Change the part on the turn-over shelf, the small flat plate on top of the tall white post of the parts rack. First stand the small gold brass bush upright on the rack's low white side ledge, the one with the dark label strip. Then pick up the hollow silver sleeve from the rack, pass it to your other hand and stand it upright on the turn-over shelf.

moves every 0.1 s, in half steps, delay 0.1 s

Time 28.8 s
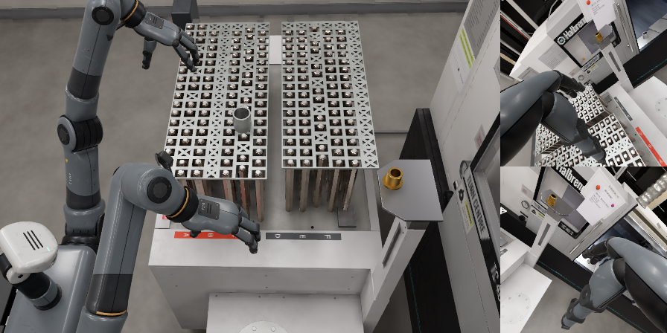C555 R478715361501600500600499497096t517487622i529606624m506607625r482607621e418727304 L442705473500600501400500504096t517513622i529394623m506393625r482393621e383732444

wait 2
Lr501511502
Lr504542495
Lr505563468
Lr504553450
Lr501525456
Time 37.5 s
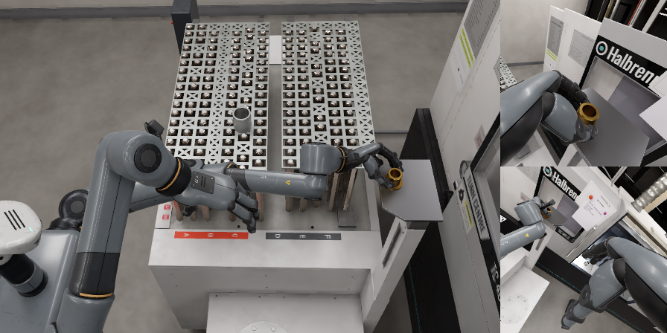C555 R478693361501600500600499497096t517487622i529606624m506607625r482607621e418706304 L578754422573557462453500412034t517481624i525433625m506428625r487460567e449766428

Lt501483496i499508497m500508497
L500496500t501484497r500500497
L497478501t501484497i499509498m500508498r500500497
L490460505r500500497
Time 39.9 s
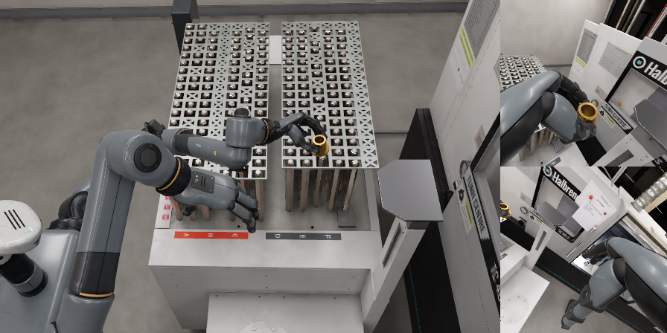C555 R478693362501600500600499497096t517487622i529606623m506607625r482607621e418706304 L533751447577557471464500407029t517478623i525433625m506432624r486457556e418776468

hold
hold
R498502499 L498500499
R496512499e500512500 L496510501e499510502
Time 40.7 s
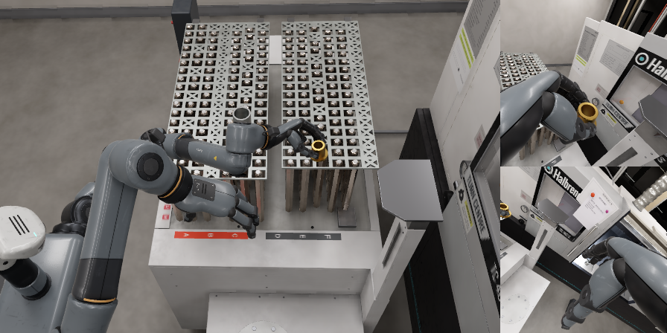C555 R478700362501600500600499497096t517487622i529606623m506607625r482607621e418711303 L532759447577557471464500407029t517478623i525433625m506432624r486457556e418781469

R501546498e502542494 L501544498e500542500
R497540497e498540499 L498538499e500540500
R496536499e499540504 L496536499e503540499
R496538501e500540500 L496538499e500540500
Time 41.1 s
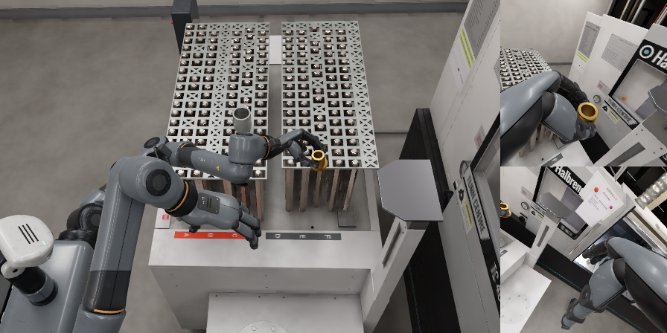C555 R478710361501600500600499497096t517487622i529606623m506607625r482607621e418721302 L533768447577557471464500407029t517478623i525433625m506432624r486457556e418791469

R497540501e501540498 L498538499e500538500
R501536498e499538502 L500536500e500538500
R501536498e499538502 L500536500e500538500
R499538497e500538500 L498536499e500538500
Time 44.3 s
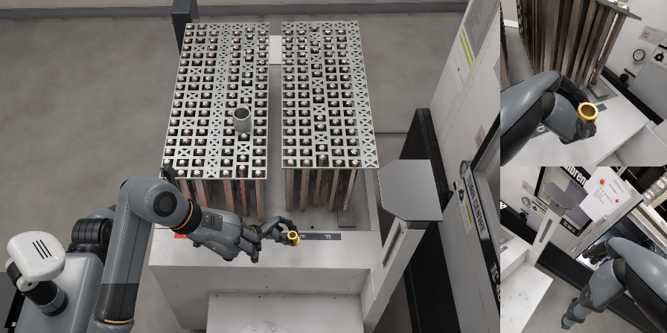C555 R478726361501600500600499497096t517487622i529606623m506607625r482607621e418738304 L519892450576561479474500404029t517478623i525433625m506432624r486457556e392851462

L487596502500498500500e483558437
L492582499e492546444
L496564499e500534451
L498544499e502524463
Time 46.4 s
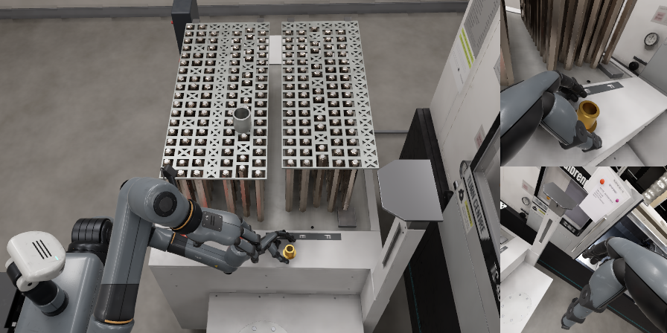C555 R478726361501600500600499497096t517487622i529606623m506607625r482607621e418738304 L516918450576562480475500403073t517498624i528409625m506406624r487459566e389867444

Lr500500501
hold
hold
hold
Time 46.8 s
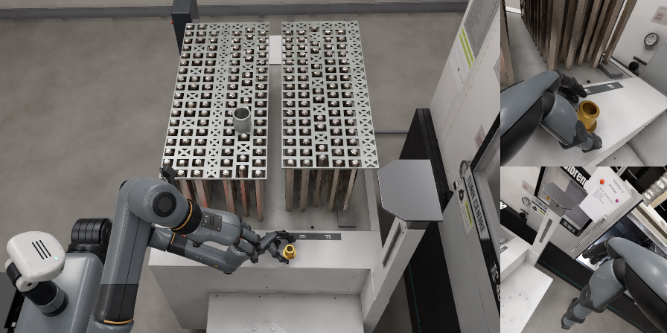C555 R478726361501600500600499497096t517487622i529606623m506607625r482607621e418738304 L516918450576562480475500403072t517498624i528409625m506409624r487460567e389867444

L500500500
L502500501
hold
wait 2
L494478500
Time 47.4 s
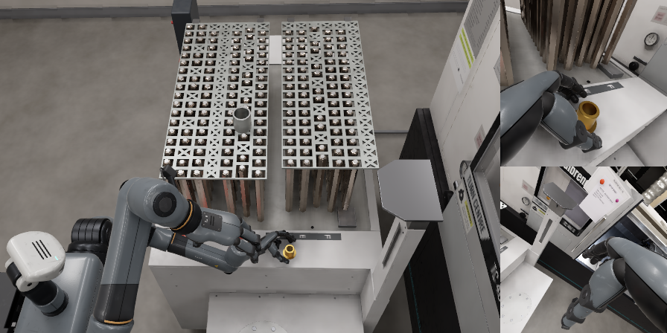C555 R478726361501600500600499497096t517487622i529606623m506607625r482607621e418738304 L517918450576562480475500403072t517498624i528409625m506409624r487460567e389867444

L487454502
L480432502
L478416497e472484533
L477406486500498500500e476482532
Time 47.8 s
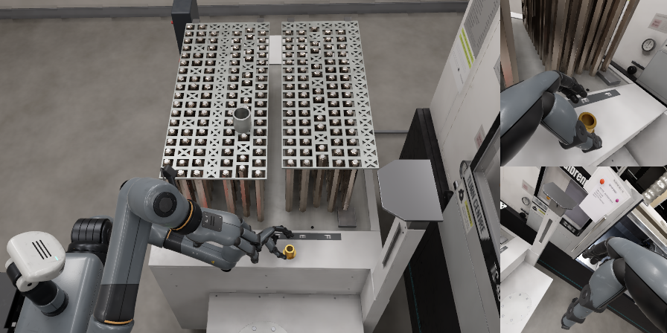C555 R478726361501600500600499497096t517487622i529606623m506607625r482607621e418738304 L514906450576562480475500403072t517498624i528409625m506409624r487460567e385866447

L479402476e483484526
L480402472e488486521
L482408473e494486517
L486426478e501490511
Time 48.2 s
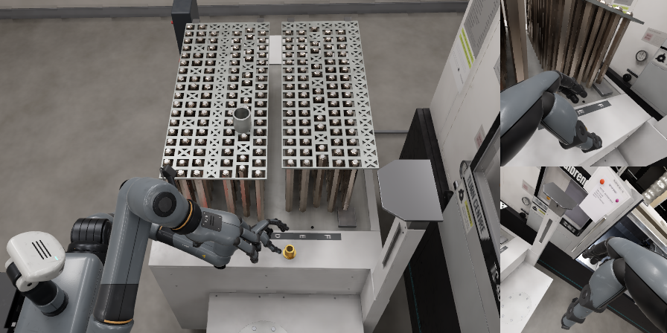C555 R478726361501600500600499497096t517487622i529606623m506607625r482607621e418738304 L509885445576562481475500403072t517498624i528409625m506409624r487460567e380863453

L490448486e502494507
L494474492
hold
hold
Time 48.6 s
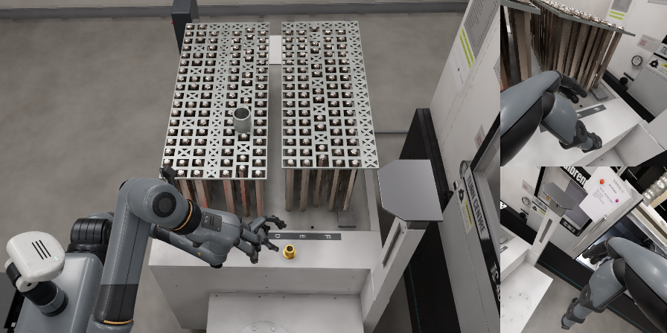C555 R478726361501600500600499497096t517487622i529606623m506607625r482607621e418738304 L507876443576562481475500403072t517498624i528409625m506409624r487460567e380861455

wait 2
Lt500501500i500497500m500499500r500500501
Lt500506500i501492500m500495500r500501513
Lt500511499i501488499m500489500r500492537
Lt500513498i501488498m500486500r497456552
Lm500489500r495439541
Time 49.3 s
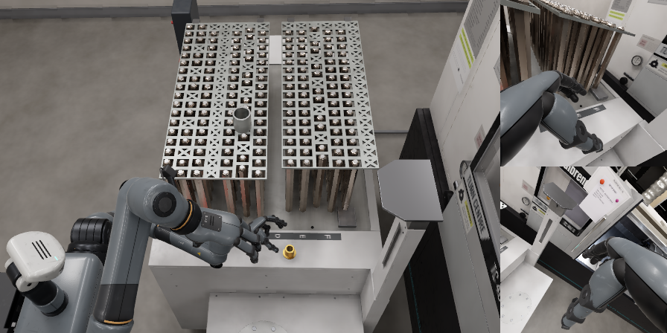C555 R478726361501600500600499497096t517487622i529606623m506607625r482607621e418738304 L507876443576562481475500403084t517503623i528401625m506404625r487461582e380861455

Lr496448517
Lr498475501
Lt500501500r499486498
hold
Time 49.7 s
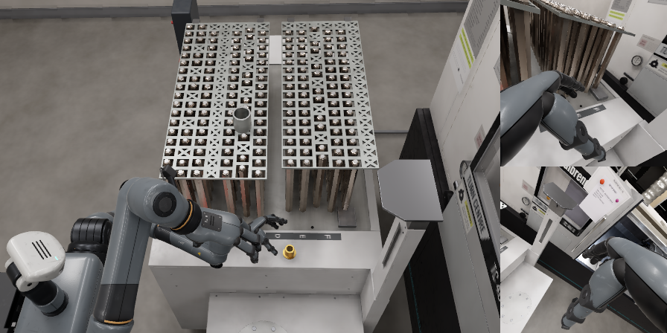C555 R478726361501600500600499497096t517487622i529606623m506607625r482607621e418738304 L507876443576562481475500403096t517512622i529394623m506393625r483402622e380861455

hold
hold
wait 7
L500496500499500502500
L500476500499496504500
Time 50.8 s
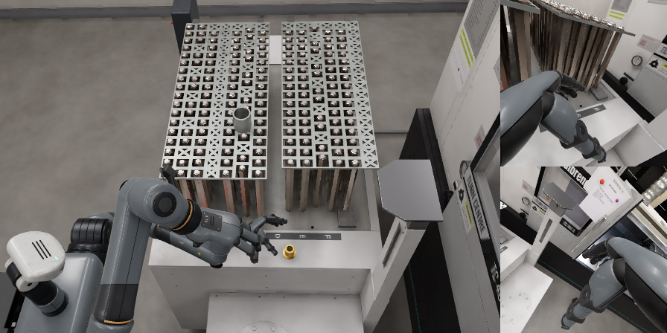C555 R478726361501600500600499497096t517487622i529606623m506607625r482607621e418738304 L507876443576562481475500403096t517513622i529394623m506393625r482393621e380861455

L500452500501494504500
L498424499502490507500e533488507
L498402499501488509500e550484509
L498392499501486511500e564482505
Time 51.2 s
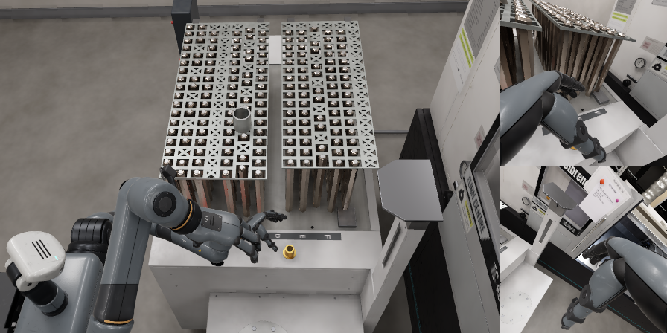C555 R478726361501600500600499497096t517487622i529606623m506607625r482607621e418738304 L507866443575564484480499402096t517513622i529394623m506393625r482393621e385860455

L497388501502486511500e574478500
L497388501502486511500e580472495
L499390502501486511500e582464494
L497390509501486511500e580456495
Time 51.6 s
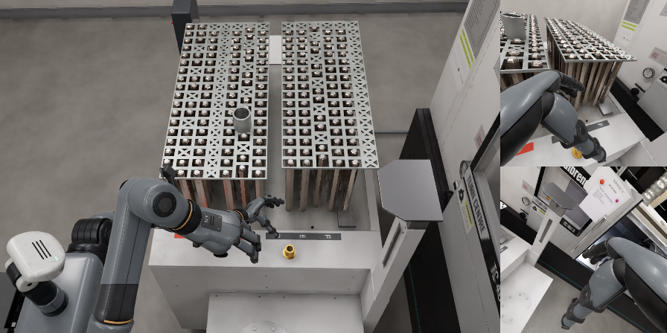C555 R478726361501600500600499497096t517487622i529606623m506607625r482607621e418738304 L506842443571570493491499400096t517513622i529394623m506393625r482393621e400855456

L491396520503486510500e571452497
L488426523502488507500e544464500
L489458526501492504500e520478505
L491470527501494503500e501466528
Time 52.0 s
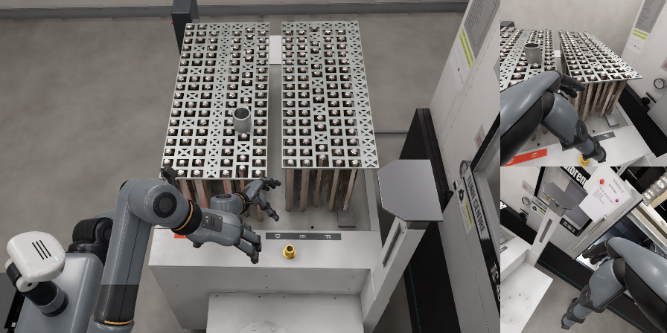C555 R478726361501600500600499497096t517487622i529606623m506607625r482607621e418738304 L504821447567574500501499400096t517513622i529394623m506393625r482393621e414846455

L491472527499494502500e479416573
L488474528499492502500e473408573
L480476546501492504500e472444545
L472476571501490504500e464476530
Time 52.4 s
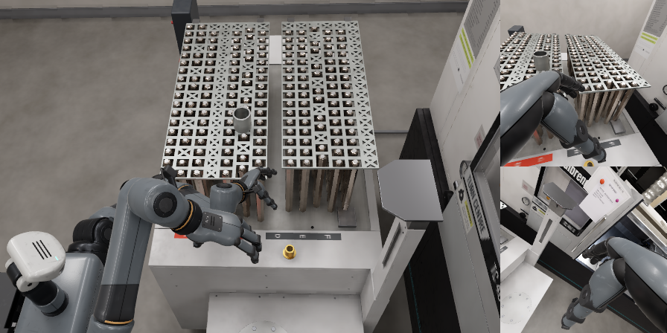C555 R478726361501600500600499497096t517487622i529606623m506607625r482607621e418738304 L503816452566575504506500400096t517513622i529394623m506393625r482393621e412832466

L465484591499488502500e453492526
L461500601499488502500e444504523
L461508603500488500500e443508519
L461510603500488500500
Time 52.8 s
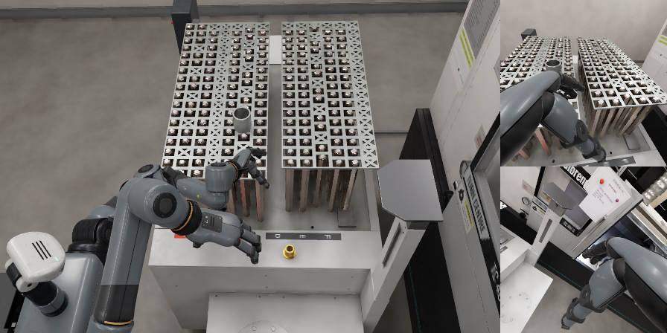C555 R478726361501600500600499497096t517487622i529606623m506607625r482607621e418738304 L495812472563577509514499401096t517513622i529394623m506393625r482393621e402830472

L461510601502490501500
L462510599502490501500
L462510599502488501500e456508506
L462512599500488500500e460506505
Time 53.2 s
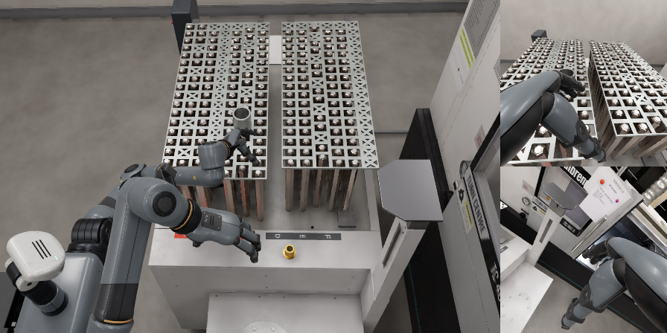C555 R478726361501600500600499497096t517487622i529606623m506607625r482607621e418738304 L486814495562577514522500402096t517513622i529394623m506393625r482393621e390833474

L461512601500490500500e465506503
L463512602501490498500e472504503
L462510599503488499500
L463508597502488501500
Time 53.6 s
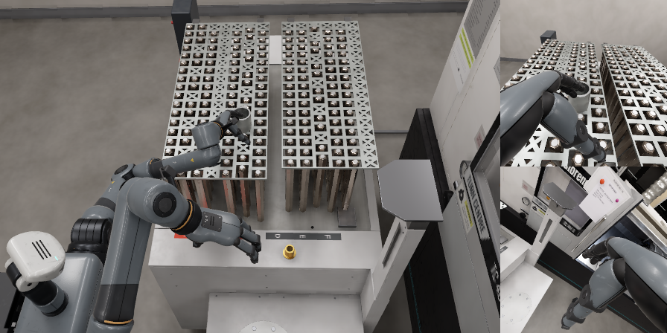C555 R478726361501600500600499497096t517487622i529606623m506607625r482607621e418738304 L478817517561577518529499404096t517513622i529394623m506393625r482393621e382834475

L470508583502490501500
L477506560
L486504533500496500500
L494500513
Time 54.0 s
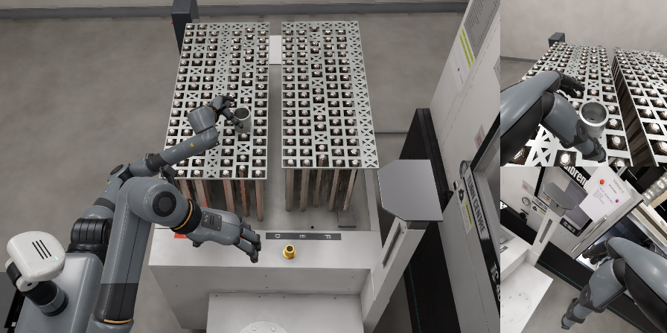C555 R478726361501600500600499497096t517487622i529606623m506607625r482607621e417739304 L471819535560577522535500406096t517513622i529394623m506393625r482393621e380834475

hold
hold
L501500498
hold
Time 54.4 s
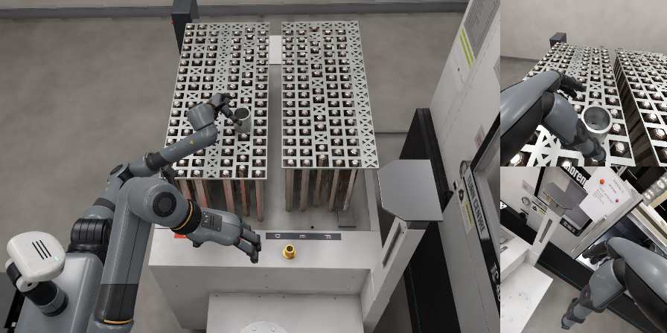C555 R478726361501600500600499497096t517487622i529606623m506607625r482607621e417739304 L470819537560577523536500407096t517513622i529394623m506393625r482393621e380834475

hold
L501500498e497496501
Le497496501
L501500498
hold
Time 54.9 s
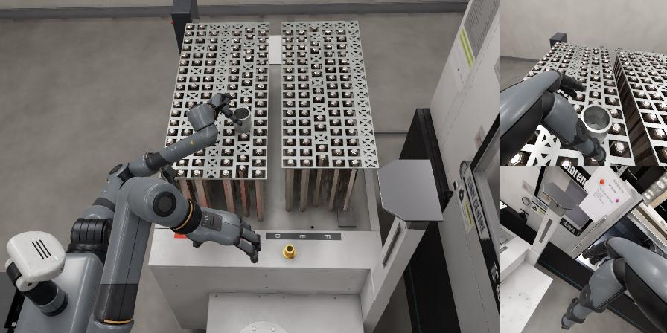C555 R478726361501600500600499497096t517487622i529606623m506607625r482607621e418738304 L470819537559577523536500407096t517513622i529394623m506393625r482393621e380833476

hold
hold
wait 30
L508516507
L518532517501500498500t500498501i500502501m500502500r500502500
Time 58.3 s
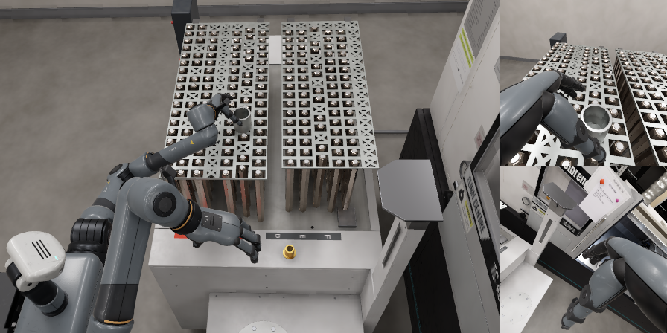C555 R478726361501600500600499497096t517487622i529606623m506607625r482607621e418738304 L470819537559577523536500407096t517513622i529394623m506393625r482393621e380833476

L524540517
L525540515i500501501
L521536512e504500499
L517528506
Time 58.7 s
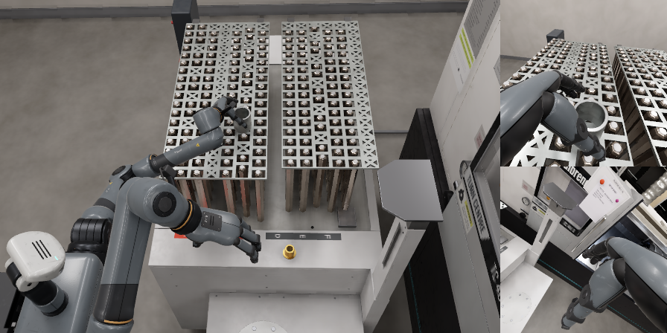C555 R478726361501600500600499497096t517487622i529606623m506607625r482607621e418738304 L475827541560577523536500407096t517511622i529395624m506395625r482395622e382835475

L508514501
hold
hold
L500500500
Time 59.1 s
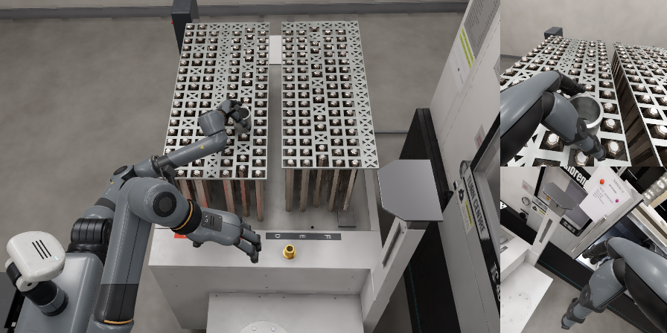C555 R478726361501600500600499497096t517487622i529606623m506607625r482607621e418738304 L477831541560577523536500407096t517511623i529397625m506395625r482395622e382835475

Lt500498500i500502500m500503500r500501500
Lt500496501i500504500m500505500r500504500
Lt500495501i500503500m500505500
Lt500492501i500501499m500505500r500503499
Li500498498m500505500r500503499
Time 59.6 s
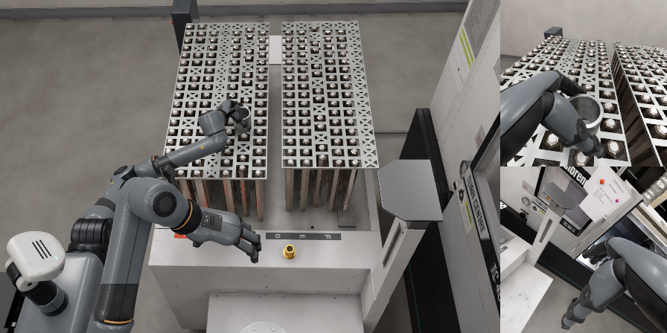C555 R478726361501600500600499497096t517487622i529606623m506607625r482607621e418738304 L477831541560577523536500407089t517508623i528404626m506399625r482398622e382835475

Li501493498m500505500r500504500
Lt499497500m500505500r500505500
Lt499497500m500505500r501506500
Lt500497500m500505500
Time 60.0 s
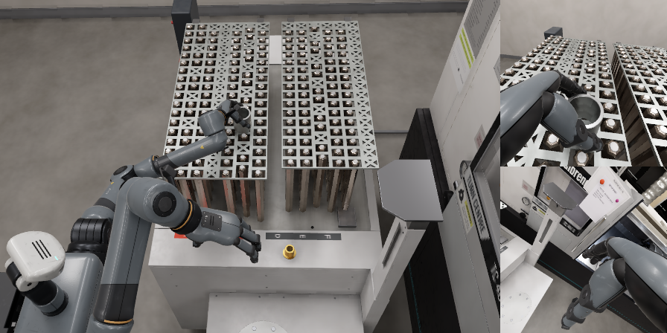C555 R478726361501600500600499497096t517487622i529606623m506607625r482607621e418738304 L477831541560577523536500407080t517501624i528402626m506405624r483403621e382835475

Lt500497500m500505500r500505500
Lt500497500m500505500r501505500
Lt500497500m500505500r501506500
Lt500497500m500505500r500505500
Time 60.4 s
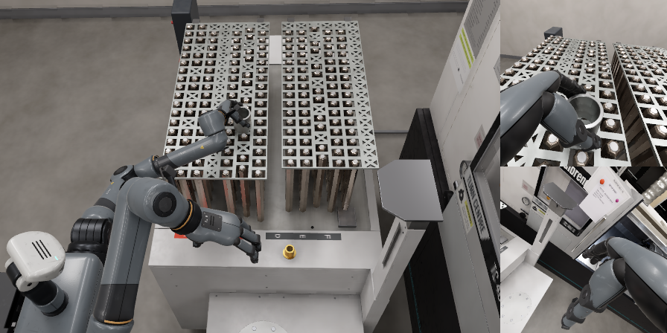C555 R478726361501600500600499497096t517487622i529606623m506607625r482607621e418738304 L477831541560577523536500407074t517497624i528401626m506411624r483409621e382835475

Lm500501500r500505500
Lt500497500m500499500r500505500
Lr500505500
Lt500497500r500505500
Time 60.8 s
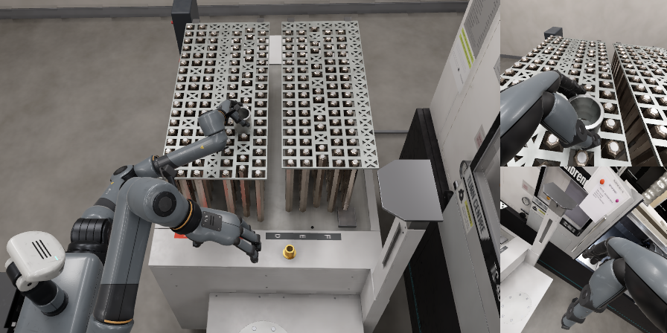C555 R478726361501600500600499497096t517487622i529606623m506607625r482607621e418738304 L477831541560577523536500407070t517494624i528401626m506413625r484416621e382835475

Lt500501500r500496500
Lt500494500i500501500m500503500r499492500
Lt501487499i500506501m500505499
Lt501481499i500508502m500506500
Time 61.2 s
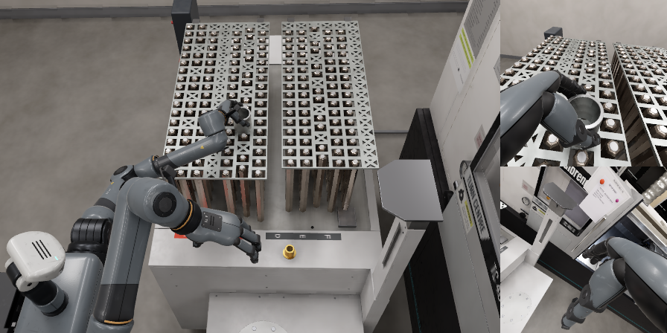C555 R478726361501600500600499497096t517487622i529606623m506607625r482607621e418738304 L477831541560577523536500407068t517492624i528403626m506413625r484413621e382835475

Lm500507499
Lt501482498i500504500m500509499r500502500
Li500504500m500510499
L497498501
Lm500512499r500501500
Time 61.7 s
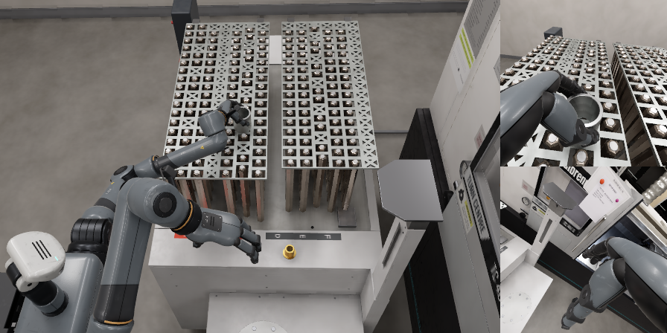C555 R478726361501600500600499497096t517487622i529606623m506607625r482607621e418738304 L477831541560577523536500407061t517489624i527409627m506412625r484412621e382835475

hold
hold
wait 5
L497488501
L497474501
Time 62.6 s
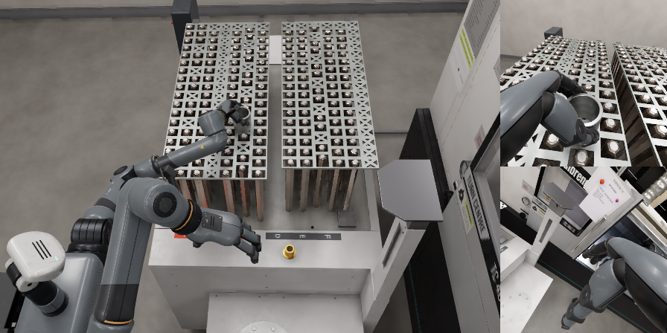C555 R478726361501600500600499497096t517487622i529606624m506607625r482607621e418738304 L477831541560577523536500407061t517488624i527410627m506412625r484413621e382835475

L498458499
L499452497502500501500t499483498i501502499m500514498r500502500
L499456497
L499468497
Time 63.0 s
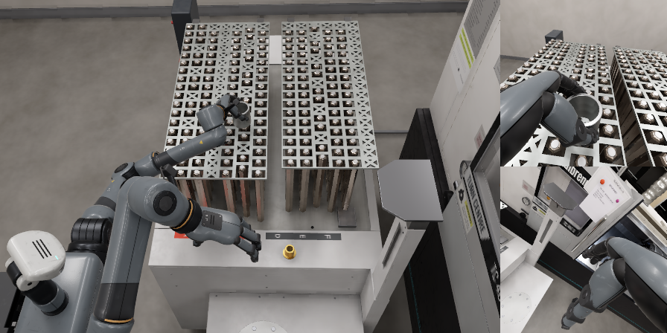C555 R478726362501600500600499497096t517487622i529606623m506607625r482607621e418738304 L477823542560577523536500407060t517488624i527410627m506412625r484413621e384832476

hold
L500494500t501485498i500502500m500513498
L500498500
hold
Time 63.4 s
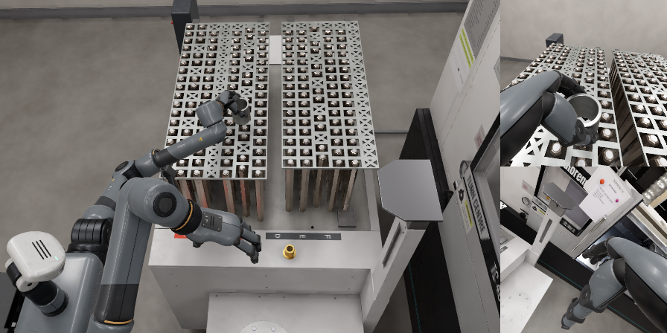C555 R478726361501600500600499497096t517487622i529606623m506607625r482607621e418738304 L477819542560577524536500407059t516488624i527412626m506411625r484415621e385830476

hold
Lt502484499m500514498
L499498496
L499498496
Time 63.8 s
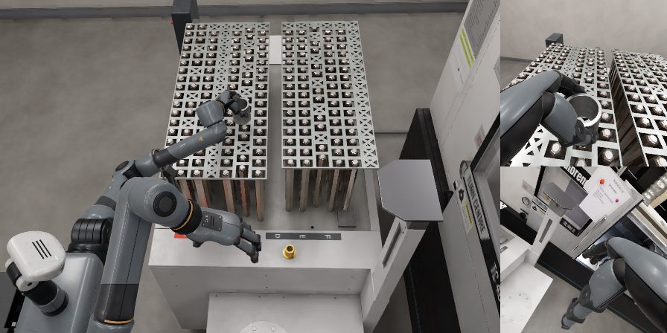C555 R478726361501600500600499496096t517487622i529606623m506607625r482607621e418738304 L477819542560577524536500407059t516488624i527412626m506411625r484415621e385830476

hold
hold
R492518504502498501500e500500477 L503496478500504500500
R486542510506496500500e502500452 L508494452500510500500
R479566512510494501500e509510431 L513494424500514500500e489514496
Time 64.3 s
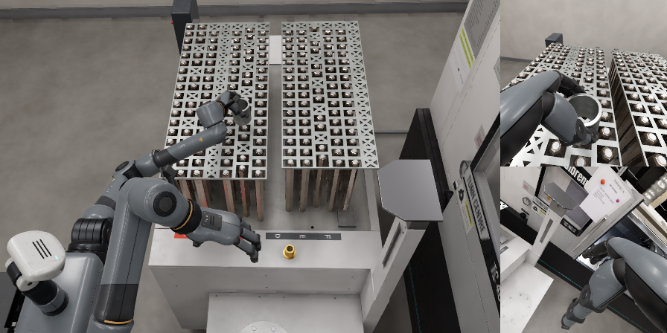C555 R477728362501600500600499497096t517487622i529606623m506607625r482607621e418738302 L478819540560577523535500406059t517488624i527412626m506411625r484415621e385831476

R475582512514492503500e517520425 L518492403500518500500e489516494
R471592516515492505500e520528429 L522492393500522500500e494516494
R472596520515492505500e517530438 L524494394500522500500e498514495
R473596524516492503500e519534445 L525496396500522500500e502512494
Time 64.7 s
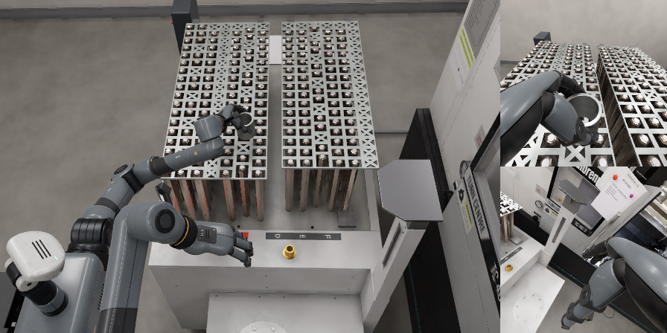C555 R472745366499600509600501503096t517487622i529606623m506607625r482607621e421742286 L482819520563576515522501402059t517488624i527412626m506411625r484415621e383834475

R470596526516492503500e524542453 L522496398498522499500e508510494
R468596525514492503500e522540459 L523494396498524499500e510506495
R471596522513490505500e517536463 L524494394500524500500e514502496
R472594520513490505500 L524494394500522500500e518500498
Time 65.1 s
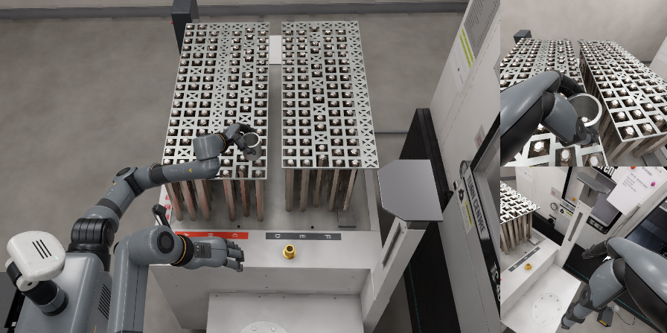C555 R467764372496598519600502508096t517487622i529606623m506607625r482607621e425750276 L486818500565576506508500400059t517488624i527412626m506411625r484415621e384836474

R471596522516492503500 L522494393498522499500e524498498
R471596524516492503500 L523494396497522501500
R471598524513492505500 L523494396500524500500
R473596523514492503500 L520498397500524500500
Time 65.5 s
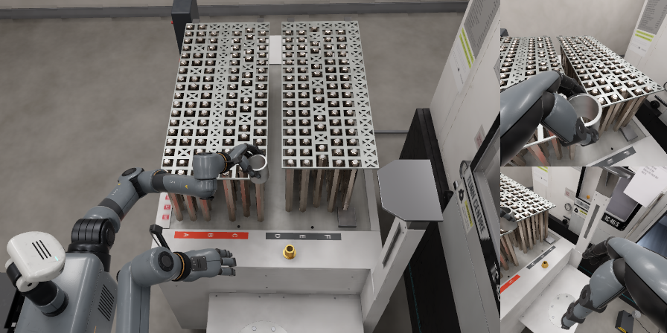C555 R460788378492595530599503516096t517487622i529606623m506607625r482607621e428758270 L492818473564576493489500401059t517488624i527412626m506411625r484415621e389836473

R473596523516492503500 L513510399500524500500e521500494
R473596523516492503500 L499534411500526500500e491514495
R471598524514490503500 L480560430500528500500e460532493
R470598526514490503500 L462580464499524502500e425544491
